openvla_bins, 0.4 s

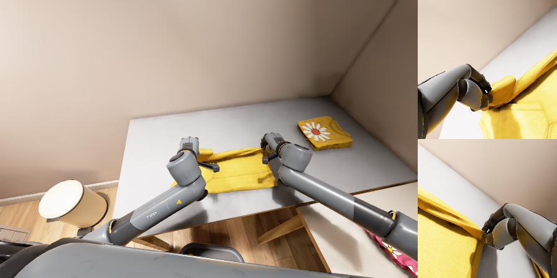R 255 43 718, -1 42 91, -5 -91 42, 0, tips 17 41 122, 24 57 124, 6 58 124, -13 53 121. L -57 60 637, -1 42 91, 6 91 -42, 0, tips 17 -41 121, 24 -57 124, 6 -57 123, -13 -54 121. Base. Camera 1407, 0 -63 -78

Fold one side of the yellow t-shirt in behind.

128 133 130 138 127 129 0 128 128 128 128 128 128 128 128 128 128 128 128 129 157 132 139 127 129 0 128 128 128 128 128 128 128 128 128 128 128 128 128 128 128
